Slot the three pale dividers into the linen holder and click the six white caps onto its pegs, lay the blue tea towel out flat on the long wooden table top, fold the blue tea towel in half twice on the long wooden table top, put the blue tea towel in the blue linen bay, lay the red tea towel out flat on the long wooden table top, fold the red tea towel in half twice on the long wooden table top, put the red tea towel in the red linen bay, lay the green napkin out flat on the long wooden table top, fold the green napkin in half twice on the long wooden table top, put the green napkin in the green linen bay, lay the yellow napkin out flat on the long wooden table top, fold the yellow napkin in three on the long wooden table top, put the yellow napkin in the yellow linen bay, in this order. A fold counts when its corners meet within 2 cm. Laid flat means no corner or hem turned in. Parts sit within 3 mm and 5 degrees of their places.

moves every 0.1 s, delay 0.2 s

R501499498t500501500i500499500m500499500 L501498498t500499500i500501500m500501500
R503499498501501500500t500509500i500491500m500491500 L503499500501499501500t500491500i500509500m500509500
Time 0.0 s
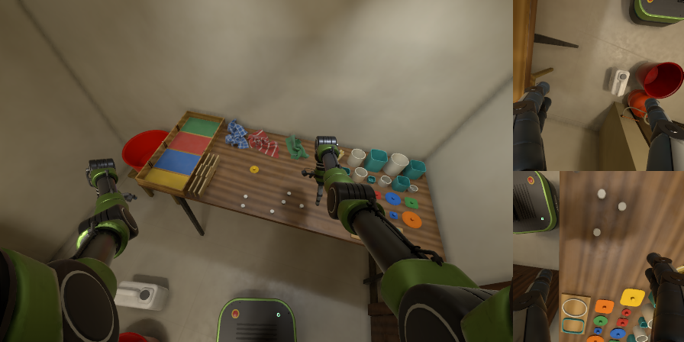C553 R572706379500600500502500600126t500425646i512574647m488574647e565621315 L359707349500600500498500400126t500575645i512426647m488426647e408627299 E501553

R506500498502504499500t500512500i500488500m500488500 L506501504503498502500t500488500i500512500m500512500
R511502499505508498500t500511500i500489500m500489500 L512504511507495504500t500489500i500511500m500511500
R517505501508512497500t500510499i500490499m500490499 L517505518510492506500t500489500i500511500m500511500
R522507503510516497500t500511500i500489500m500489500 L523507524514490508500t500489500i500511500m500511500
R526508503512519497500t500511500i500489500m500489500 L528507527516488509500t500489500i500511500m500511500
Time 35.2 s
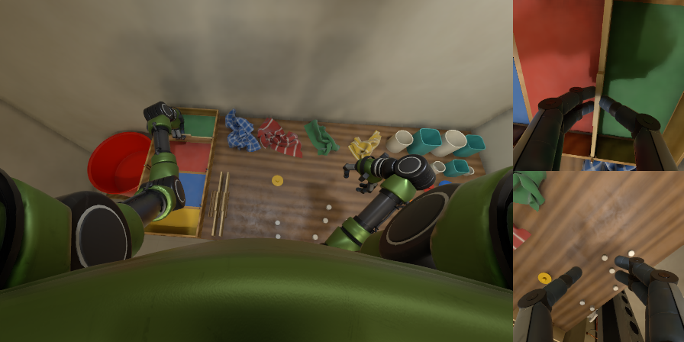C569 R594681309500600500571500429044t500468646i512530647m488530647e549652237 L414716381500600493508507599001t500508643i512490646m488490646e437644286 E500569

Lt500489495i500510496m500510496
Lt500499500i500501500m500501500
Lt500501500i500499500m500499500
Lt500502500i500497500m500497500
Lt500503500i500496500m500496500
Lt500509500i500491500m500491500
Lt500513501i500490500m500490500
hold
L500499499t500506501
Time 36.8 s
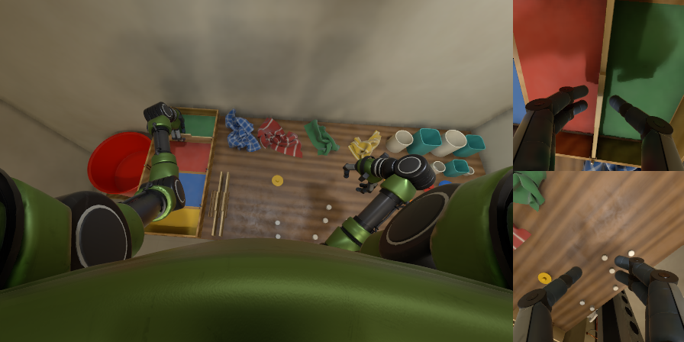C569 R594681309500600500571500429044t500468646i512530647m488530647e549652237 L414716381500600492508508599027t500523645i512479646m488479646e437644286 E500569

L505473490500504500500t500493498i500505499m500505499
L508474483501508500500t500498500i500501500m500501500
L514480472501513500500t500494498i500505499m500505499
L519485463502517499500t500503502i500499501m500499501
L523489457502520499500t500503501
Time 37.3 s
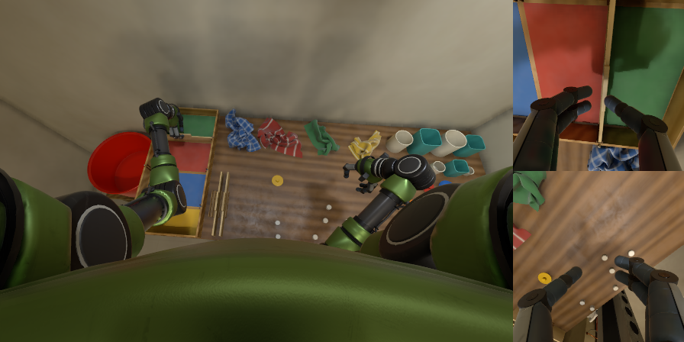C569 R594681309500600500571500429044t500468646i512530647m488530647e549652237 L415708378499600493512507599017t500517644i512483646m488483646e438646283 E500569

L525490454502522499500
L526491452502523499500
L527492451502524498500
L527494451502524498500
L527494451502524498500
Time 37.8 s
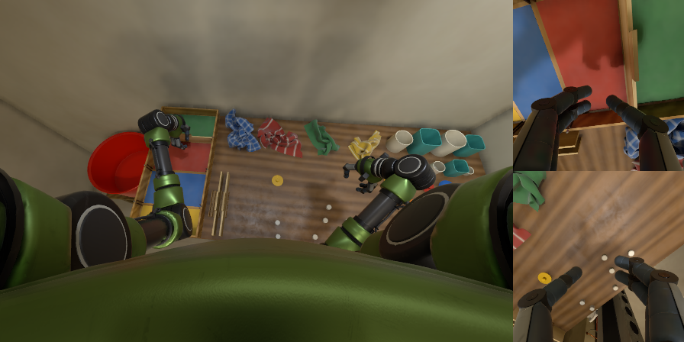C569 R594681309500600500571500429044t500468646i512530647m488530647e549652238 L424704362499600496539504592020t500519645i512482647m488483647e442651267 E500569

L527494452502524499500
L527495452502524499500
L526496454501524499500
L525498456500524499500
L523499458500524499500
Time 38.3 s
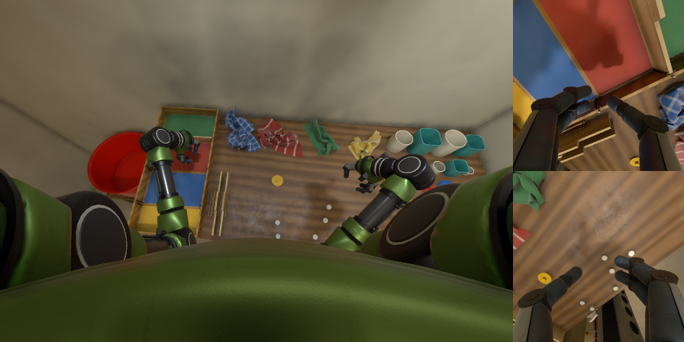C569 R594681309500600500571500429044t500468646i512530647m488530647e549652238 L434702344499600500566501575020t500519645i512482647m488483647e447653250 E500569

L523500459500524499500
L523500459500524499500
L523501460499524500500
L522502460499524500500
L522502460499524500500
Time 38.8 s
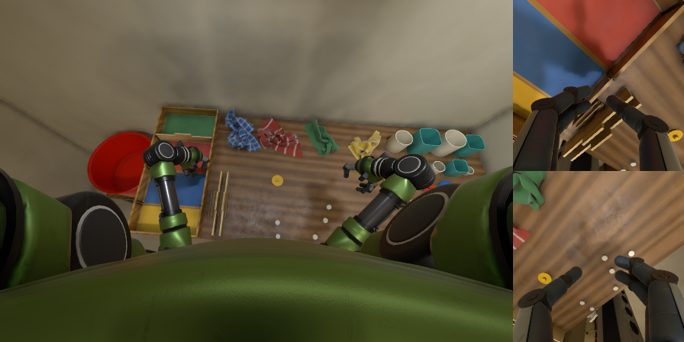C568 R593677314500600500572500430044t500468646i512530647m488530647e549648242 L442697331500600501586500552020t500519645i512482647m488483647e451649240 E500569

L522503460500524499500
L523503460500524499500
L523503461500524499500
L523503463499523500500
L520506467500520500500
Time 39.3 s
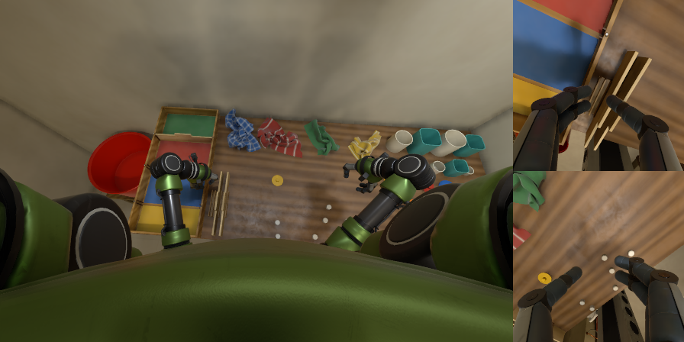C568 R593677314500600500572500430044t500468646i512530647m488530647e549648242 L451699316500600501598500522020t500519645i512482647m488483647e453646229 E500569

L517510472499517500500
L512515479500513500500
L508518486500509500500
L505518491
L503515494500503499500
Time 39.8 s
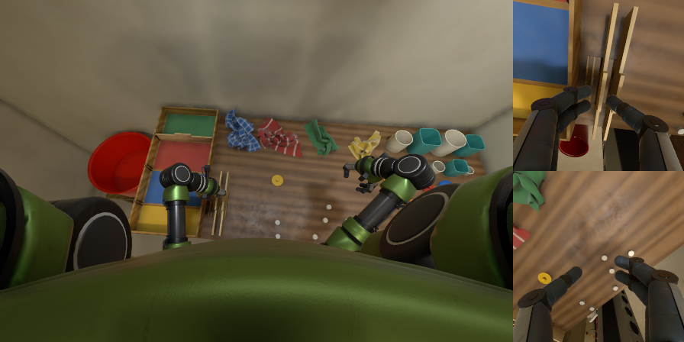C568 R593677314500600500572500430044t500468646i512530647m488530647e549648242 L458702305500600500600500497020t500519645i512482647m488483647e452644220 E500569

hold
hold
L500501499500500500500
hold
hold
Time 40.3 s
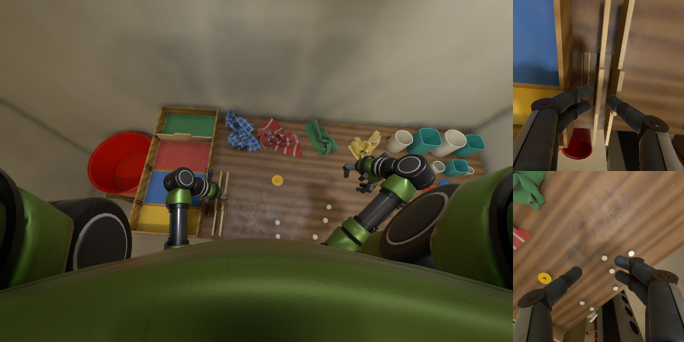C568 R593677314500600500572500430044t500468646i512530647m488530647e549648242 L459707303500600500600500494020t500519645i512482647m488483647e451643219 E500569

hold
hold
L500500500
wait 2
L499502500i500501500m500501500
L499503500t500494498i500505498m500505498
L499506500t500497500i500503500m500503500
L500509499t500496499i500504499m500504499
L500511499t500490496i500508497m500508497
L500512499t500499500i500501500m500501500
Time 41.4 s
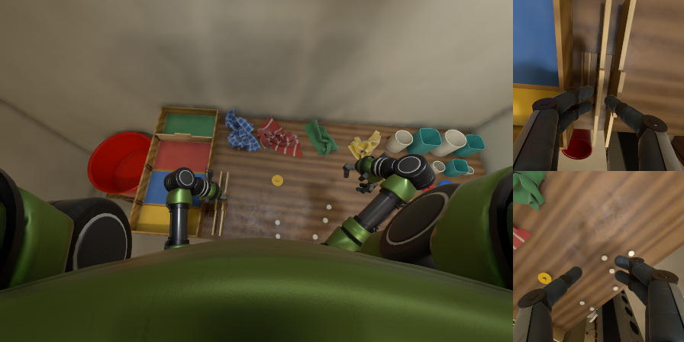C568 R593677314500600500572500430044t500468646i512530647m488530647e549648242 L459707303500600500600500494013t500516644i512485646m488486646e451644219 E500569

L500510500t500495499i500504499m500504499
L500508500t500504502i500497501m500497501
Lt500504502i500497501m500497501
Li500496502m500496502
Li500498501m500498501
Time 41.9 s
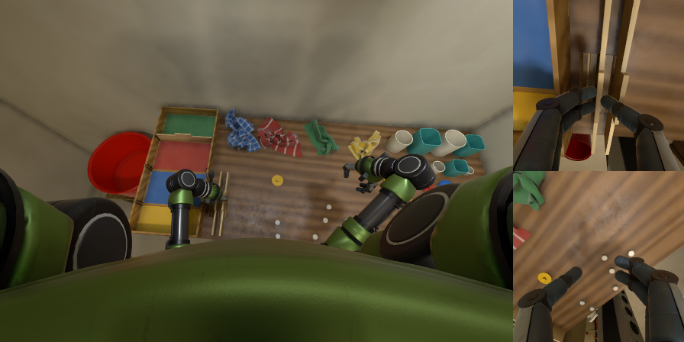C568 R593677314500600500572500430044t500468646i512530647m488530647e549648242 L459711303500600500600500494006t500512644i512489645m488489645e451644219 E500569

hold
hold
Lt500495500i500505500m500505500
Li500504500
Li500504500
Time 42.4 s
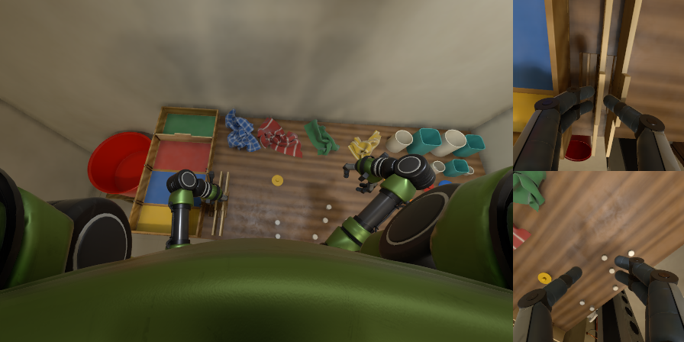C568 R593677314500600500572500430044t500468646i512530647m488530647e549648242 L459712303500600500600500494012t500515645i512486646m488486646e451644219 E500569

Lt500500501i500505500m500505500
Lt500496499i500503499m500503499
Lt500486494i500509496m500510496
Lt500477487i500515492m500516492
Lt500475485i500517491m500518490
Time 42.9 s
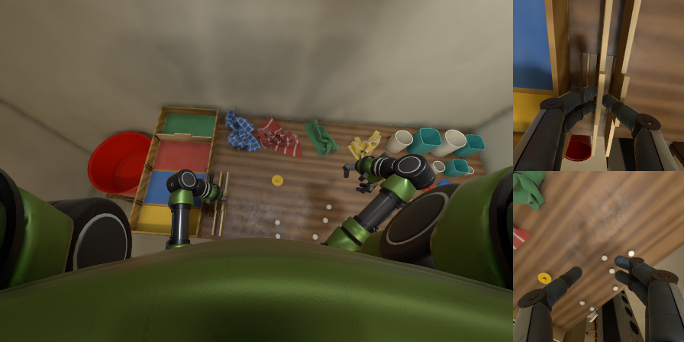C568 R593677314500600500572500430044t500468646i512530647m488530647e549648242 L459712303500600500600500494005t500513646i512491647m488491647e451644219 E500569

Lt500476486i500519491m500520490
Lt500477487
hold
L500498499
L500495499
L500490499
L500484499
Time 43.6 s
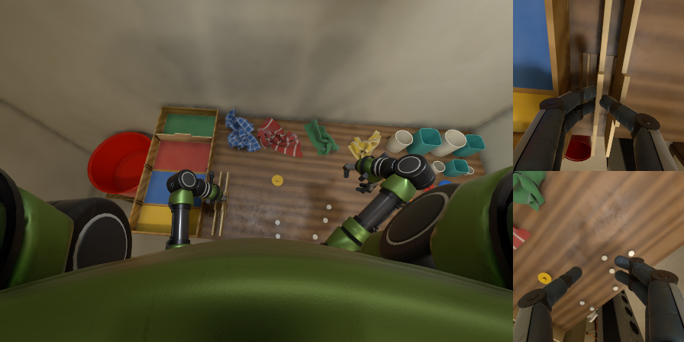C568 R593677314500600500572500430044t500468646i512530647m488530647e549648242 L459712303500600500600500494001t500509644i512491646m488491646e451644219 E500569

L500478500
L500473500
L501469500
L501468499
L500468499
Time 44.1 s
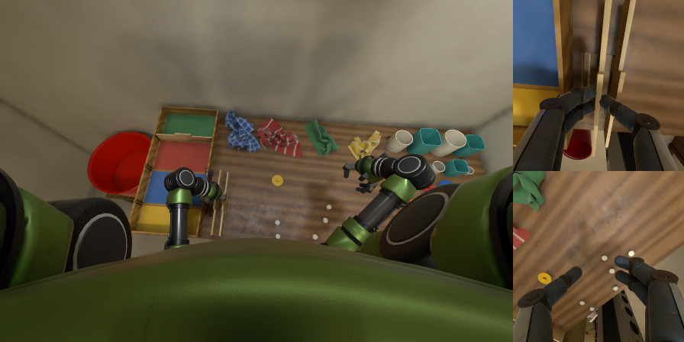C568 R593677314500600500572500430044t500468646i512530647m488530647e549648242 L459706303500600500600500494001t500509644i512491646m488491646e451644219 E500569

L499469499500499500500
L496473501500497500500
L493477504500494500500
L489484508500490500500
L484490512500486500500
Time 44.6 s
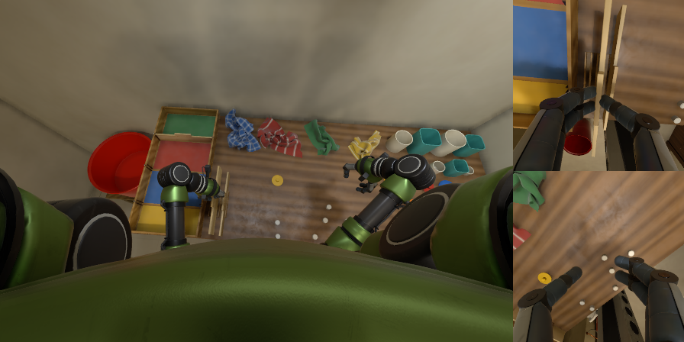C568 R593677314500600500572500430044t500468646i512530647m488530647e549648242 L459694303500600500600500495001t500509644i512491646m488491646e451643218 E500569

L480495515500483500500t500478488
L477497517500481500500
L476499518500481500500
L476499518500480500500
L476500518500480500500
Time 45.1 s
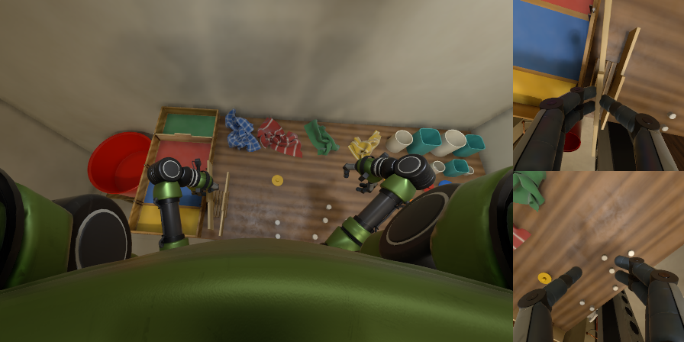C568 R593677314500600500572500430044t500468646i512530647m488530647e549648242 L453690308500600500599500513001t500509644i512491646m488491646e454644222 E500569

L477500518500480500500
L477500518500480500500
L477499517500480501500
L477499518500480501500
L477498518500480501500
